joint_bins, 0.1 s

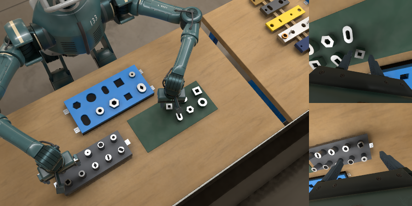R joints 106 43 -96 69 -81 98 -154, 556 -309 131, 0 0 -100, 1 -100 0, 110. L joints 97 40 -96 91 -85 89 -159, 504 196 42, 0 0 -100, -49 -87 0, 49. Torso joints 255. Base. Camera 882 -210 1253, -31 27 -91, 53 84 6

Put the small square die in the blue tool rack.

128 128 128 128 128 128 128 255 127 128 128 128 128 127 128 113 128 128 128 128
